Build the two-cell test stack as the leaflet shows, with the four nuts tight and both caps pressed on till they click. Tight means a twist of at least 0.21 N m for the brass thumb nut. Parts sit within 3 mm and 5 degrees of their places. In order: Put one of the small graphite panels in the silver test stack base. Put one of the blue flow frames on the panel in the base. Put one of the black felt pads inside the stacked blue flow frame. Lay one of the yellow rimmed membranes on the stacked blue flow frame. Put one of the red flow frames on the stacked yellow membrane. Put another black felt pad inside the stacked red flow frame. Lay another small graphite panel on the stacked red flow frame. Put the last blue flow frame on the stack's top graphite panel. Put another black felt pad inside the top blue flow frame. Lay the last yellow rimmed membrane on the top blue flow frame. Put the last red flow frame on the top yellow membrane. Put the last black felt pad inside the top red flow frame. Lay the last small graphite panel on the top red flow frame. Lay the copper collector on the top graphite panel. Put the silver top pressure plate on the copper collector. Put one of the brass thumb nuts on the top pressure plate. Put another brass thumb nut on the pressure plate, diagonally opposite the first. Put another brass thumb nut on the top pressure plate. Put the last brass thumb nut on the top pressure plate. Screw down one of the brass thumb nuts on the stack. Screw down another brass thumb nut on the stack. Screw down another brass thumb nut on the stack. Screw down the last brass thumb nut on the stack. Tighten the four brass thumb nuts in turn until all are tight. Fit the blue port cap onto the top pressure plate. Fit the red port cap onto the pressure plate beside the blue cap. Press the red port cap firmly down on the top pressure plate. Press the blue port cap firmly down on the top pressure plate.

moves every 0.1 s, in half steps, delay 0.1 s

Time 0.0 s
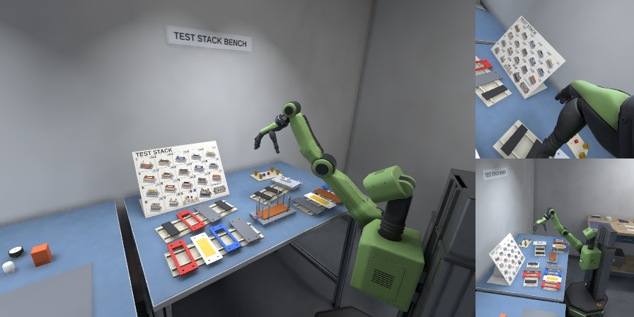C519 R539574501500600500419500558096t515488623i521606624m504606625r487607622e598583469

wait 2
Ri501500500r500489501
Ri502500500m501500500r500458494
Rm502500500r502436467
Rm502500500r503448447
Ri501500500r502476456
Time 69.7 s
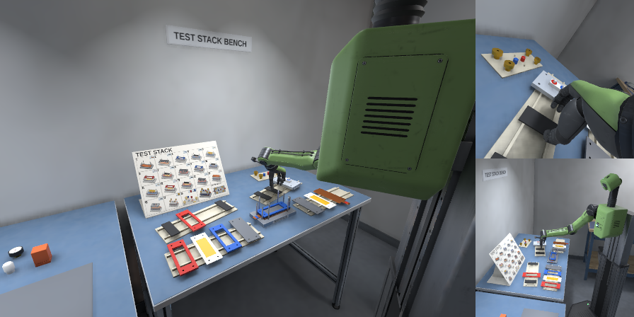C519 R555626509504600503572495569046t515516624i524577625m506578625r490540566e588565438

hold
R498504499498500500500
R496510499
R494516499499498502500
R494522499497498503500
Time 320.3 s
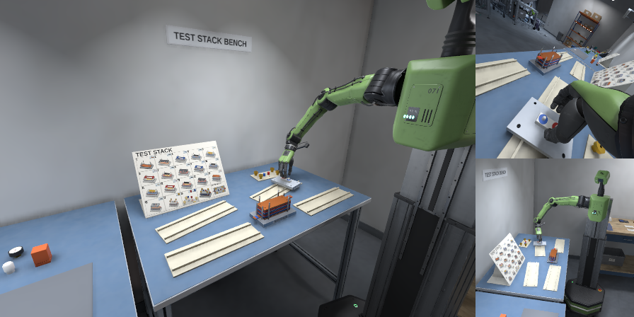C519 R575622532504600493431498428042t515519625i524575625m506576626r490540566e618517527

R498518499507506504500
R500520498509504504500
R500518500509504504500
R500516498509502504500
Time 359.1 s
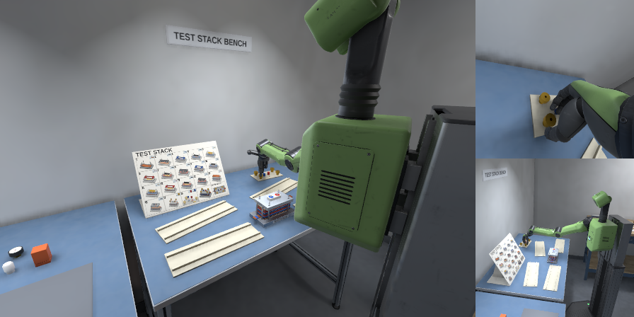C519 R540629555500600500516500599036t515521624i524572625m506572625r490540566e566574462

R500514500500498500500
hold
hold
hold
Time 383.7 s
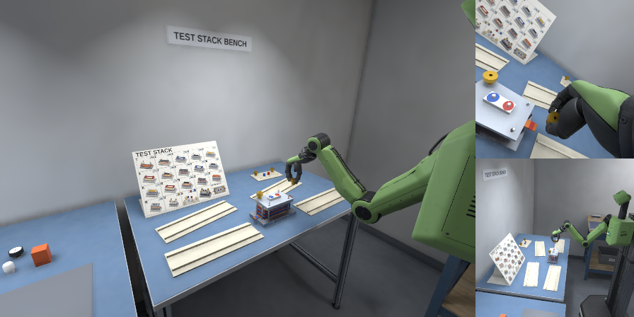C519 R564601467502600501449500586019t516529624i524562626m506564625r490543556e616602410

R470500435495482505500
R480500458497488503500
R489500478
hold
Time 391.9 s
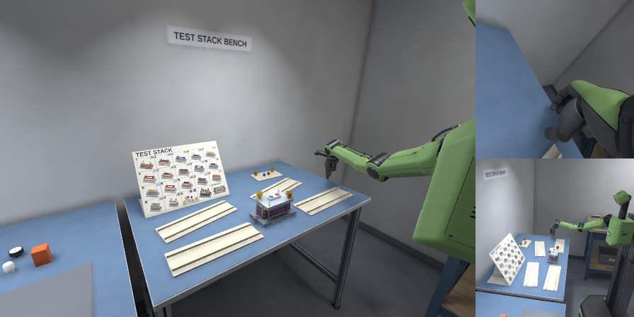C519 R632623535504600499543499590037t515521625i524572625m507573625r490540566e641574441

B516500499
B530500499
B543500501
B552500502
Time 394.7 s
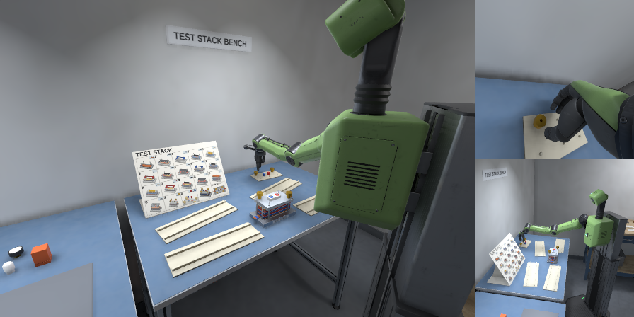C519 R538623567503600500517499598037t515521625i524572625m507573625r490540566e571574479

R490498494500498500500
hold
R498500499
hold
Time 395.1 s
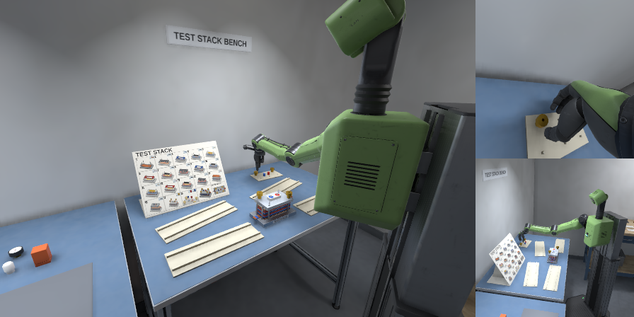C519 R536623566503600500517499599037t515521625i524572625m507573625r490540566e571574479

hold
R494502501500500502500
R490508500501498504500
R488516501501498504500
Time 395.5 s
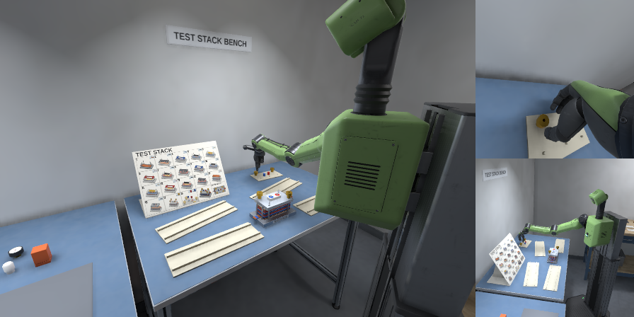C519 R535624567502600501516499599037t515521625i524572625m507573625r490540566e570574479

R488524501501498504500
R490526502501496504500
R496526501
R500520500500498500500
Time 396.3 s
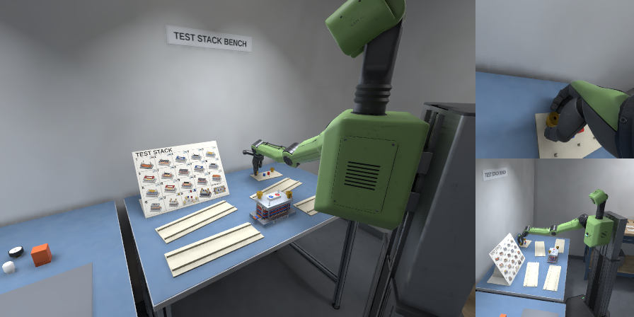C519 R534631567500600501513499599037t515521625i524572625m507573625r490540566e568574478

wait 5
Rt500509500i500492500m500492500
Rt500512500i500489500m500489500
Rt500512500i500489500m500488500
Rt500502499i500501500m500500499
Rt501508497i499499499m500500499r500500498
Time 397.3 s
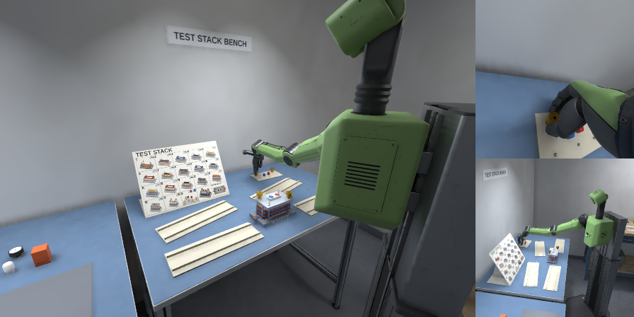C519 R534631567500600501513499599022t515528626i524564626m507565626r490540566e568574478

Rt501515495i499496498m499497497r500500497
R500500500t501515495i499493497m499494497
Rt501515495i499491497m499491497r500500497
R500496500m500492498r500500497
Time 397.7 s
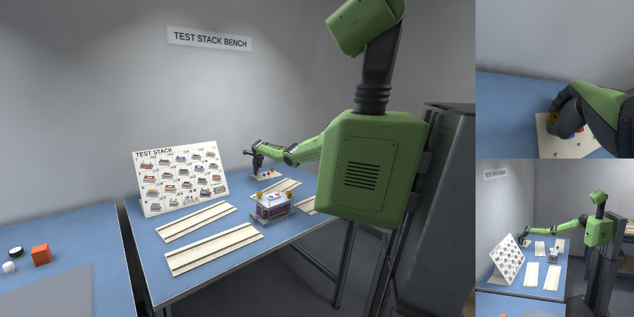C519 R534631567500600501513499599020t515531624i524566625m506566624r490540563e568574478

R500490500i499491498
R500480500500502500500t501515496r500501497
R500466498500504500500
R482462486500500498500
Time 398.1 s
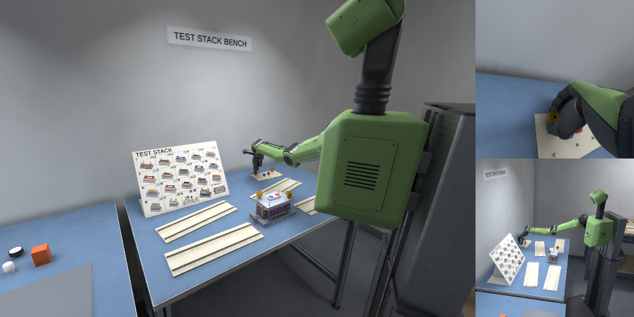C519 R534628567500600501514499599020t515530624i524565625m506565625r490541559e568574478

R452468464499488496500r500501498
R432476446499480496500
R427480441500478498500
R439484451500482500500r500501498
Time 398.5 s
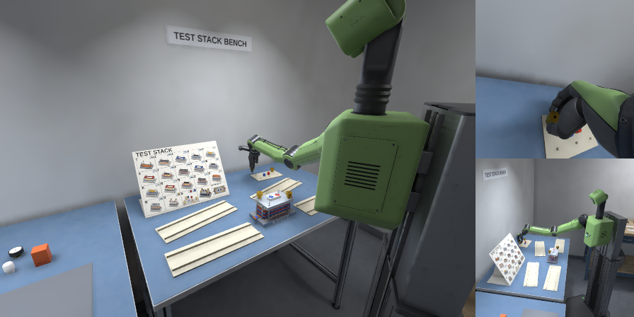C519 R523622559502600501505499600020t515530624i524565625m506565625r490542557e567579475

R457488465500486500500
R477492479
hold
R496500499
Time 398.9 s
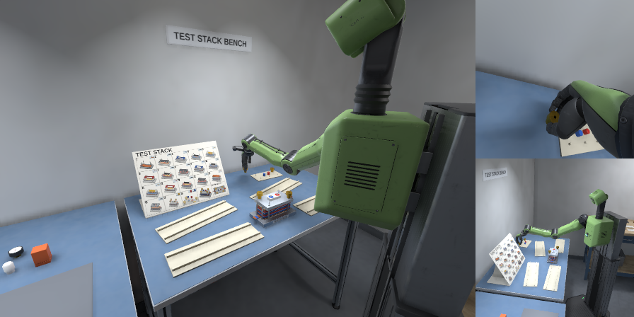C519 R516619552502600501497499600020t515530624i524565625m506565625r490543555e566582473

hold
hold
hold
B499500500
B492500498
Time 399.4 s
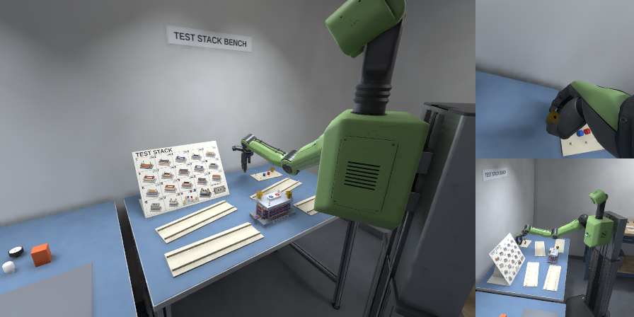C519 R515620552502600501497499600020t515530624i524565625m506565625r490543555e566581473

B480500495
R503496497500500500500 B465500491
B453501487
B445501485
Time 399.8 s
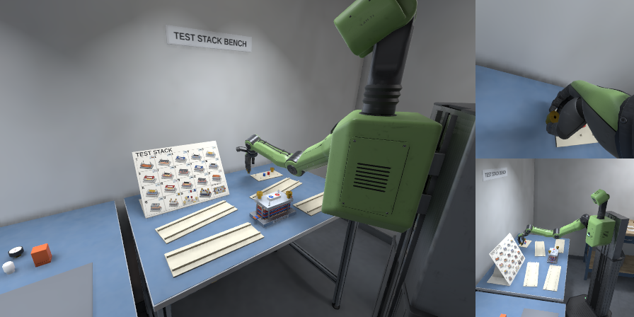C519 R527620548502600500498500600020t515530624i524565625m506565625r490543555e580581467

B441501485
B440501486
B444501486
B452501489
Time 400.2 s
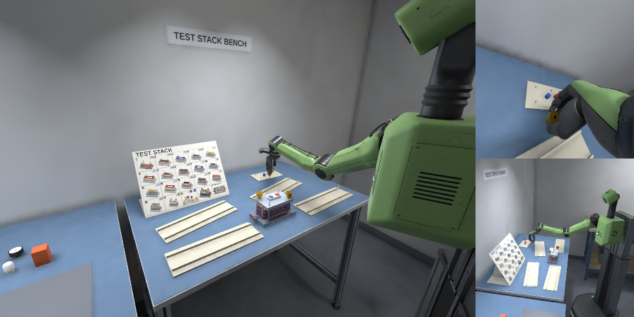C519 R559620538502600500503500600020t515530624i524565625m506565625r490543555e607581454

B464500491
B477500495
hold
hold
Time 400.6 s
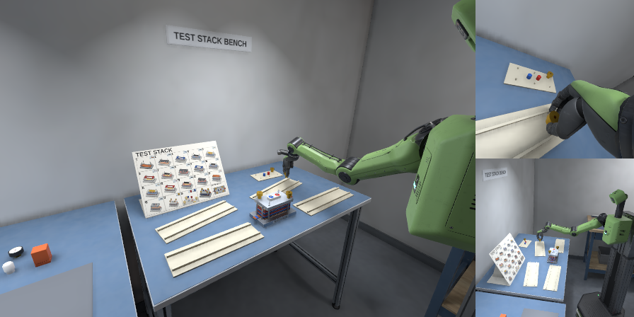C519 R575619531502600501505499600020t515530624i524565625m506565625r490543555e618581448

R496502499 B500500500
R491494488500496498500
R483484471500492498500
R468474450500486498500
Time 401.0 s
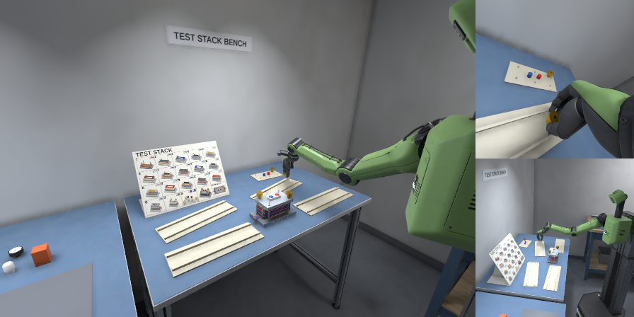C519 R574619530503600500503500600020t515530624i524565625m506565625r490543555e618583447

R456470434499482496500
R453466425499480496500
R456464420500480498500
R460464417500478500500
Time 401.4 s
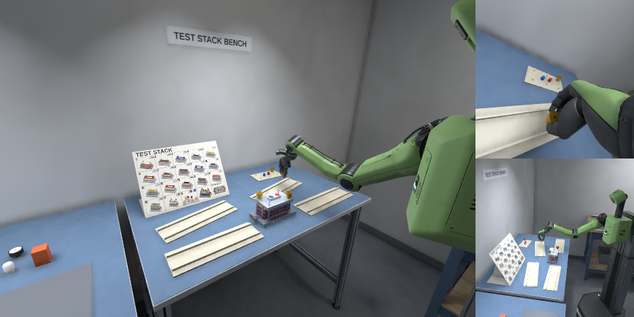C519 R565612516505600501490499600020t515530624i524565625m506565625r490543555e618589442

R460466419500478500500
R462466417500478500500
R465468414499478502500
R467472411499478502500
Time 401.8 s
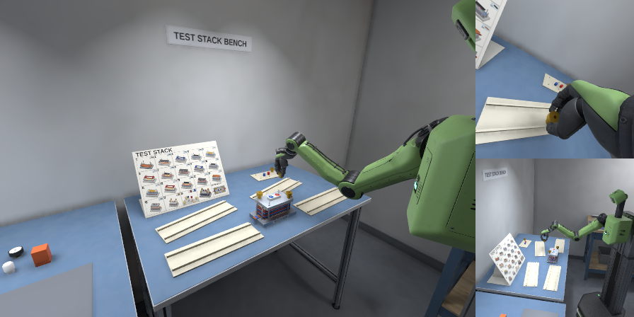C519 R557605498504600503474498597020t515530624i524565625m506565625r490543555e616594436

R471478410499478504500
R474486409497478505500
R478494415497480503500
R484500434496484501500
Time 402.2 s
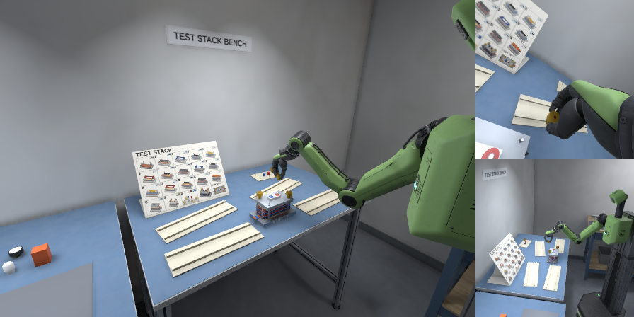C519 R552601479501600503459498591020t515530624i524565625m506565625r490543555e613600428

R489500455496490501500
R493500477
R496500493498498500500
R498500499
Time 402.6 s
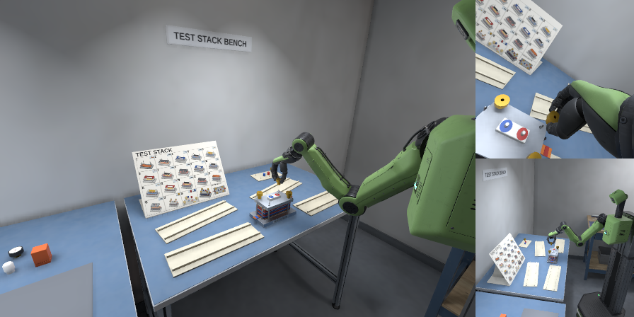C519 R550601471500600501453499588020t515530624i524565625m506565625r490543555e612601425

hold
hold
hold
R500506500
R502514500
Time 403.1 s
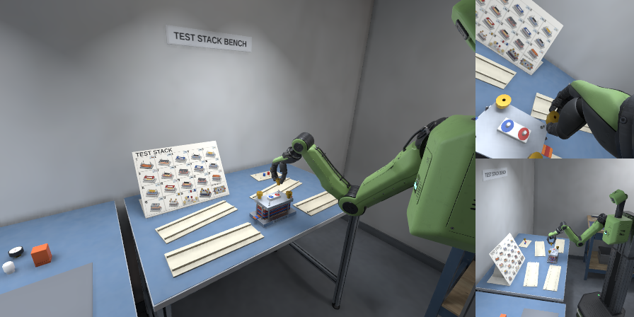C519 R550601471500600501453499588020t515530624i524565625m506565625r490543555e612602425

R504522499502500501500
R504524499
R501520498
R500512498500498500500
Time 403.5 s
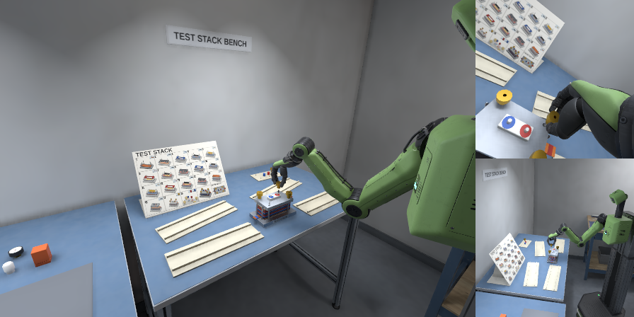C519 R551606471499600502453498588020t515530624i524565625m506565625r490543555e615604423

hold
R500502500500500500500
R500500500
hold
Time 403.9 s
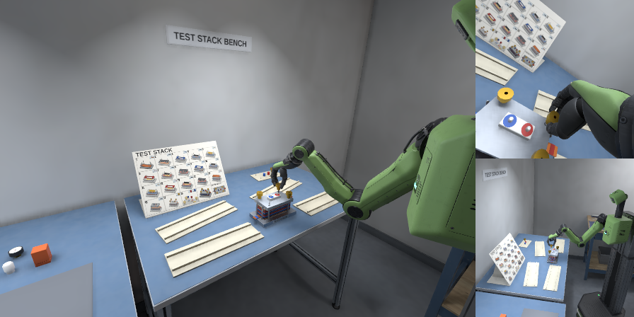C519 R550607471499600502452498588020t515530624i524565625m506565625r490543555e615604423

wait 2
R500500500
R500502500
R502504500
R500506500
R500506500
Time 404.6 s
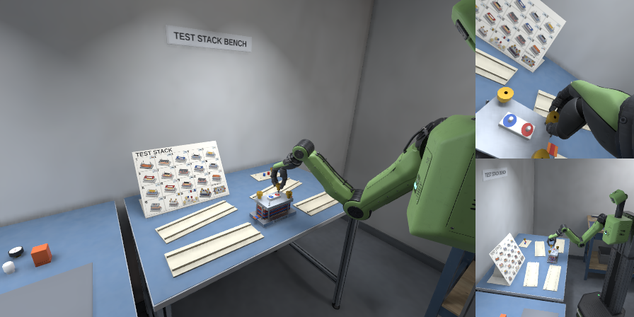C519 R551608471499600502452498588020t515530624i524565625m506565625r490543555e616604423

R500508500
R500508500
R500508500
R500506498
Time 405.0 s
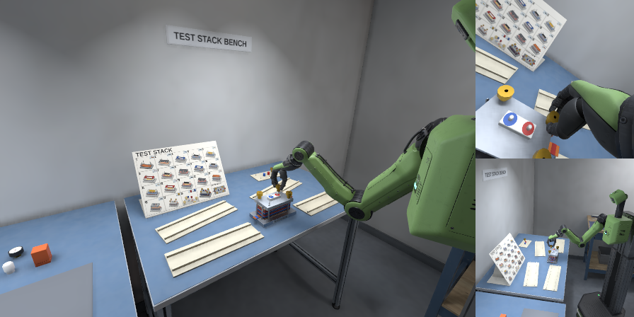C519 R551609471499600502452498588020t515530624i524565625m506565625r490543555e617605422

hold
R500500500
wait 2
Rt501508498i499495499m500497499
Rt501500500i500499500m500499500
Rt500498500i500502500m500502500
Rt500498500i500503500m500503500
Rt500497500i500504500m500504500
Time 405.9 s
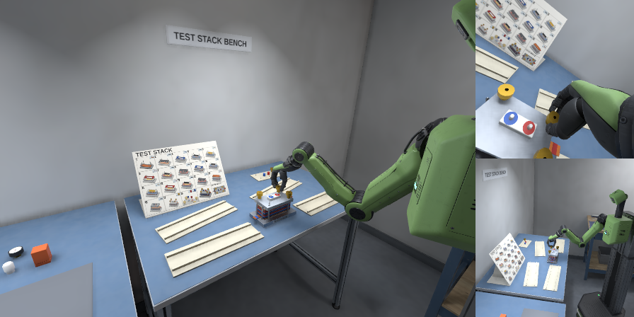C519 R551610471499600502452498588024t515527624i524566625m506566625r490543555e617605422

Rt500493500i500506500m500506500r500499503
Rm500505500r500498506
Rr500498508
hold
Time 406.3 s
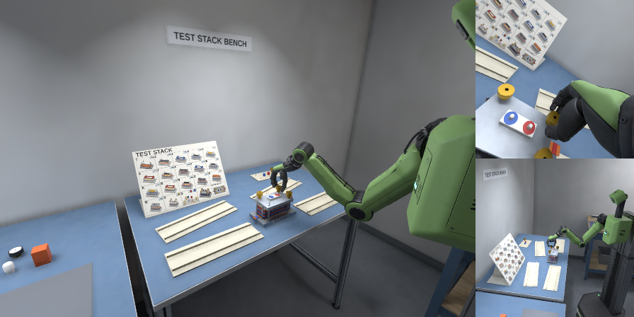C519 R551610471499600502452498588036t515521624i524572625m506572625r490541559e617605422

Rr500499505
R500494500
R500480500r500500502
R500466500500502500500
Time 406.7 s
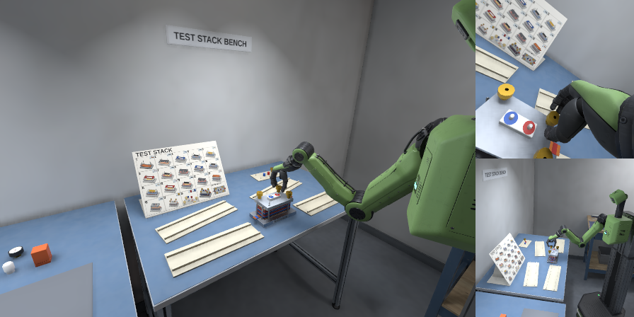C519 R551609471499600502452498588037t515520624i524572625m506573625r490540566e616605423

R500458500
R500464500
R500482500
hold
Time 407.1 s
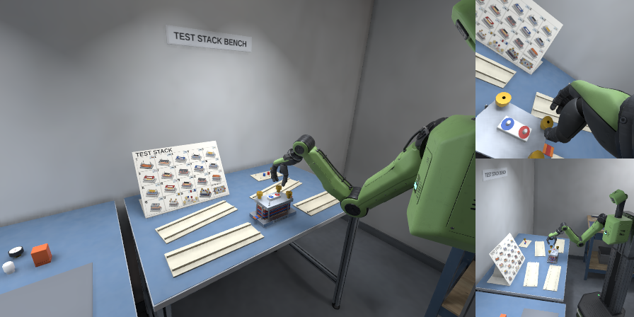C519 R551601471499600502453498588037t515520624i524572625m506573625r490540566e613602425

R500500500
hold
R502500508500502498500t500501500
R503500522500506498500
R508502543501512498500
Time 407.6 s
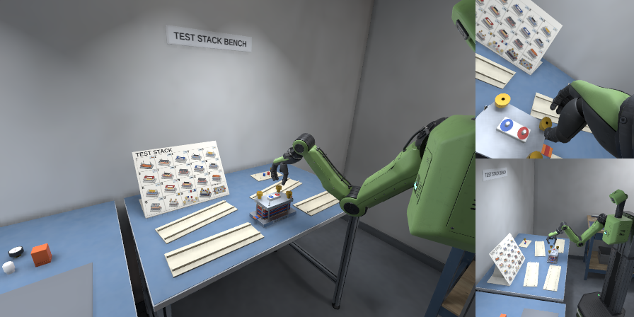C519 R551601472500600501454499589037t515521624i524572625m506573625r490540566e613601426

R512504567501516496500
R516512578501518496500
R516522578501520498500
R515528562500516498500
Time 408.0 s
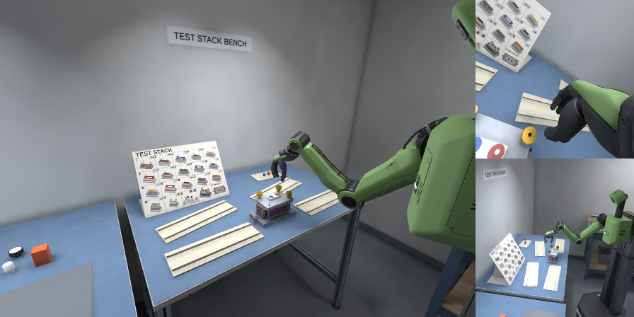C519 R554604486503600502465500594036t515521624i524572625m506573625r490540566e614596433

R511526538500510498500
R506520517500504500500
R503510505
hold
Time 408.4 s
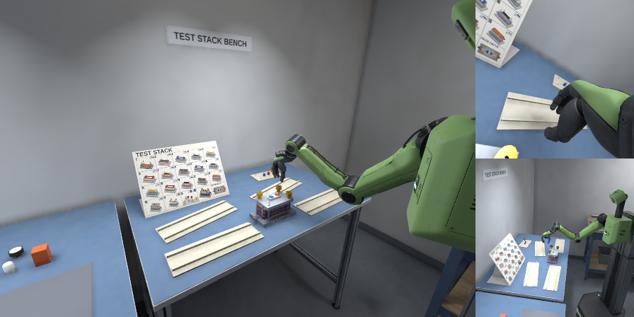C519 R555609494504600500471501596036t515521624i524572625m506573625r490540566e615596435

hold
hold
B500500496
B500500485
B500500469
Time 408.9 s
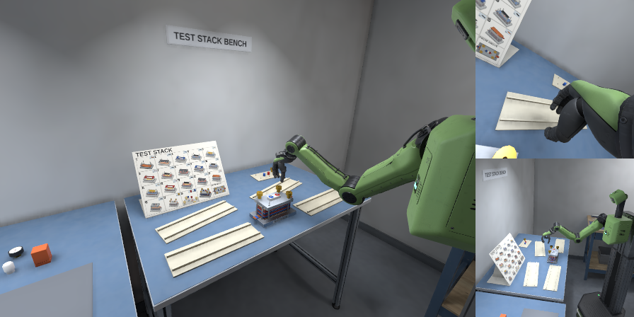C519 R557609494504600501472500596036t515521624i524572625m506573625r490540566e617596435

R502500501 B500500454
R504500501500502500500 B500500442
B500500435
B500500431
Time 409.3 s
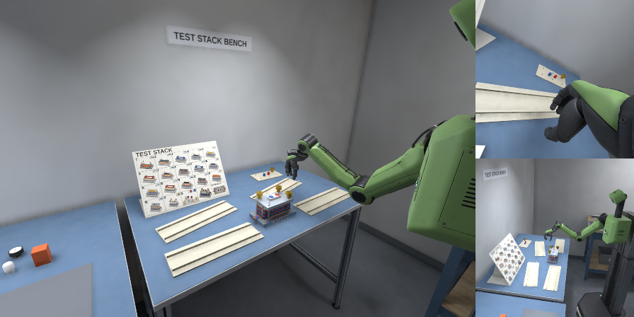C519 R581609503504600500487500599036t515521624i524572625m506573625r490540566e634596435

B500500431
B500500435
B500500444
B500500457
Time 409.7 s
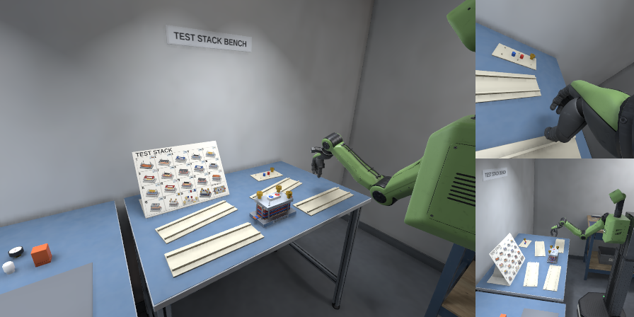C519 R616609509504600499507500600036t515521624i524572625m506573625r490540566e653596432

B500500472
B501500487
R496500501500498500500 B507500498
R496500501 B520500501
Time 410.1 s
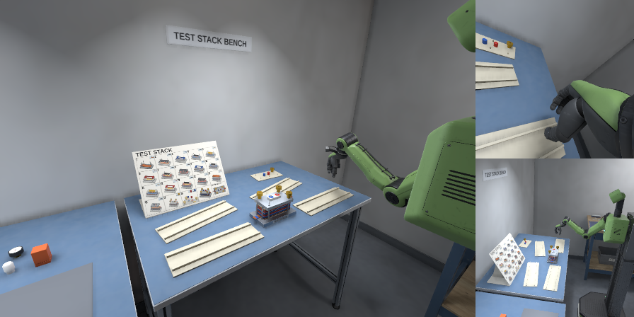C519 R628609509503600499514500599036t515521624i524572625m506573625r490540566e657596431

B534500501
B546500501
B554500501
B558500500
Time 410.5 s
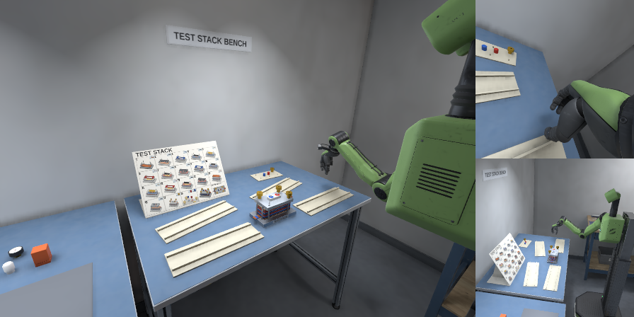C519 R619609523503600499513500599036t515521624i524572625m506573625r490540566e647596447

B557500500
B551500500
B540500500
B527500500
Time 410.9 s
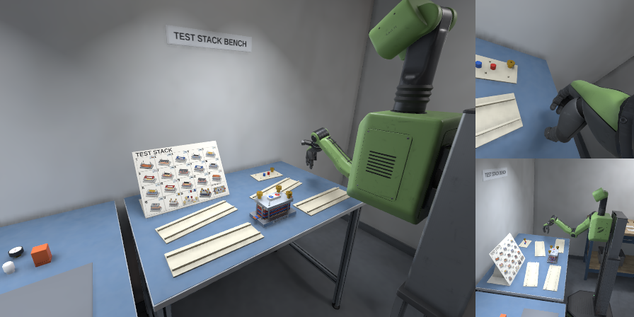C519 R606609543504600499513501599036t515521624i524572625m506573625r490540566e636596465

B512500500
B502500506
B499500519
B499500534
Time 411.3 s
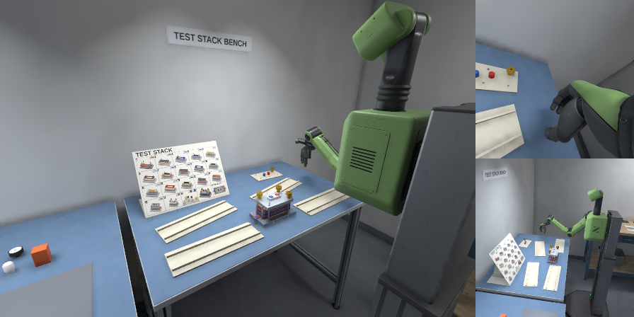C519 R602609547504600499512500599036t515521624i524572625m506573625r490540566e632596469

R494502501 B500500547
R494502501 B500500558
B500500566
R500498498 B500500571
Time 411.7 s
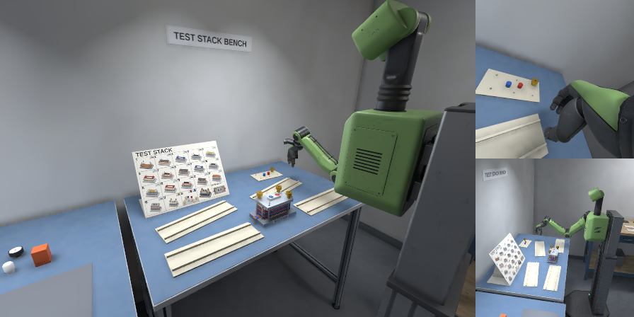C519 R575609544503600500497501600036t515521624i524572625m506573625r490540566e615596472

B500500573
B500500573
B500500568
B500500561
